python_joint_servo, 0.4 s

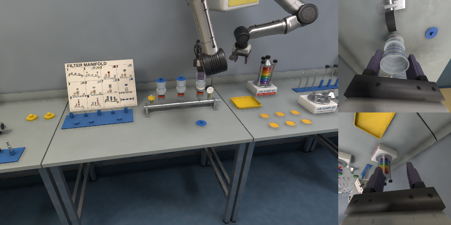R joints -57 23 -38 135 -42 -92 123, -9 -209 287, 9 -41 -91, 98 21 0, 53. L joints -30 6 -45 117 -17 -92 78, 109 22 219, 0 -1 -100, -58 82 -1, 57. Torso joints 690. Base. Camera -655 1032 732, 61 -59 -52, -70 -71 -1
right.servo_j([-1.001, 0.399, -0.666, 2.364, -0.739, -1.605, 2.154])
right.gripper.move(0.053)
left.servo_j([-0.515, 0.104, -0.793, 2.048, -0.289, -1.598, 1.359])
left.gripper.move(0.057)
torso.move(0.690)
base.move(0.000, 0.000, 0.000)

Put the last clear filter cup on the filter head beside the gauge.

left.servo_j([-0.516, 0.105, -0.790, 2.034, -0.287, -1.584, 1.361])
left.gripper.move(0.047)
